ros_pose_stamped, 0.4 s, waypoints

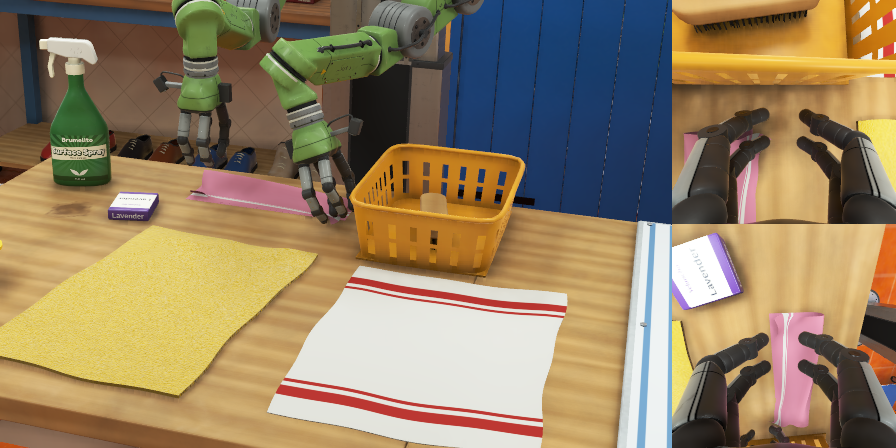R 525 -171 83, -7 0 -100, -100 1 7, 32, tips 18 -24 146, 18 24 147, -18 24 146, -18 -24 146. L 583 92 36, 15 40 -90, 99 -6 13, 32, tips 18 24 146, 18 -24 147, -18 -24 146, -18 24 147. Camera 2175 548 685, -89 -26 -38, -29 96 3
right_pose: {position: {x: 0.5247, y: -0.1706, z: 0.0835}, orientation: {x: 0.703, y: -0.711, z: -0.025, w: 0.023}}
right_gripper: {position: 0.0322}
right_thumb: {thumb_x: 0.0185, thumb_y: -0.0240, thumb_z: 0.1463}
right_index: {index_x: 0.0184, index_y: 0.0242, index_z: 0.1470}
right_middle: {middle_x: -0.0184, middle_y: 0.0243, middle_z: 0.1465}
right_ring: {ring_x: -0.0184, ring_y: -0.0243, ring_z: 0.1463}
left_pose: {position: {x: 0.5830, y: 0.0919, z: 0.0356}, orientation: {x: -0.701, y: -0.679, z: -0.199, w: 0.096}}
left_gripper: {position: 0.0321}
left_thumb: {thumb_x: 0.0181, thumb_y: 0.0239, thumb_z: 0.1465}
left_index: {index_x: 0.0184, index_y: -0.0243, index_z: 0.1465}
left_middle: {middle_x: -0.0184, middle_y: -0.0243, middle_z: 0.1464}
left_ring: {ring_x: -0.0184, ring_y: 0.0238, ring_z: 0.1465}

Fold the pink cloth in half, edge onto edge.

right_pose: {position: {x: 0.5243, y: -0.1701, z: 0.0833}, orientation: {x: 0.703, y: -0.711, z: -0.025, w: 0.023}}
right_gripper: {position: 0.0320}
right_thumb: {thumb_x: 0.0184, thumb_y: -0.0238, thumb_z: 0.1463}
right_index: {index_x: 0.0184, index_y: 0.0241, index_z: 0.1470}
right_middle: {middle_x: -0.0184, middle_y: 0.0245, middle_z: 0.1462}
right_ring: {ring_x: -0.0184, ring_y: -0.0241, ring_z: 0.1463}
left_pose: {position: {x: 0.5824, y: 0.0924, z: 0.0231}, orientation: {x: -0.701, y: -0.678, z: -0.200, w: 0.095}}
left_gripper: {position: 0.0326}
left_index: {index_x: 0.0184, index_y: -0.0247, index_z: 0.1462}
left_middle: {middle_x: -0.0184, middle_y: -0.0243, middle_z: 0.1465}
left_ring: {ring_x: -0.0184, ring_y: 0.0238, ring_z: 0.1466}
